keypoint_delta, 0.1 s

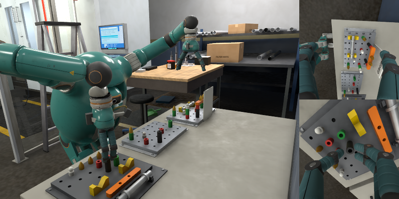R -142 322 567, -1 100 -1, 42 0 -91, 21, tips 0 -19 146, 12 19 146, -12 19 147. L 217 164 1176, 0 100 0, 82 0 -58, 126, tips 0 75 145, 12 -74 147, -12 -74 147. Base. Camera 390, -1 27 96, 100 4 0

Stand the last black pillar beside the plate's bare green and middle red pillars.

R500508500498500504502500496t500499500i500501500m500500500 L500500500 B500500500
